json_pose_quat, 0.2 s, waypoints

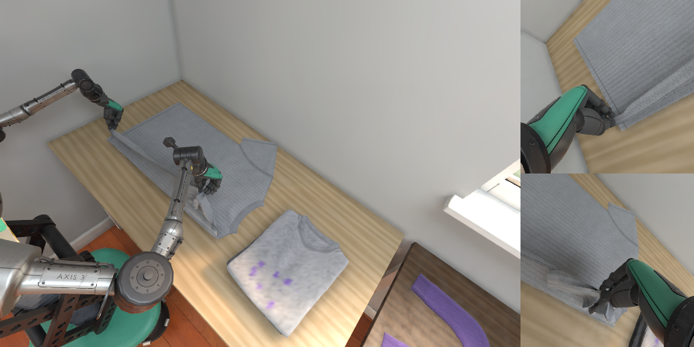R 516 -215 123, -29 0 -96, 96 1 -29, 0, tips 14 41 125, 22 52 126, 1 50 126, -12 47 122, -28 49 109. L 491 306 70, -38 -1 -92, -92 -1 38, 0, tips 15 -38 125, 22 -51 126, 4 -48 124, -12 -47 122, -27 -49 109. Base. Camera 208 -628 887, 52 32 -79, 64 -76 11
{"right": {"position": [0.516, -0.215, 0.123], "rotation": [0.105, -0.696, -0.703, 0.104], "gripper": 0.000, "thumb": [0.014, 0.041, 0.125], "index": [0.022, 0.052, 0.126], "middle": [0.001, 0.050, 0.126], "ring": [-0.012, 0.047, 0.122], "little": [-0.028, 0.049, 0.109]}, "left": {"position": [0.491, 0.306, 0.070], "rotation": [0.142, 0.698, -0.688, -0.135], "gripper": 0.000, "thumb": [0.015, -0.038, 0.125], "index": [0.022, -0.051, 0.126], "middle": [0.004, -0.048, 0.124], "ring": [-0.012, -0.047, 0.122], "little": [-0.027, -0.049, 0.109]}, "base": [0.000, 0.000, 0.000]}

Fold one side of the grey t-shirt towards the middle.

{"right": {"position": [0.549, -0.215, 0.107], "rotation": [0.116, -0.695, -0.700, 0.116], "thumb": [0.019, 0.073, 0.109], "index": [0.019, 0.032, 0.117], "middle": [0.005, 0.039, 0.120], "ring": [-0.012, 0.048, 0.122], "little": [-0.028, 0.050, 0.109]}, "left": {"position": [0.505, 0.306, 0.063], "rotation": [0.158, 0.695, -0.685, -0.153], "thumb": [0.019, -0.073, 0.108], "index": [0.019, -0.031, 0.117], "middle": [0.005, -0.043, 0.121], "little": [-0.027, -0.050, 0.109]}}
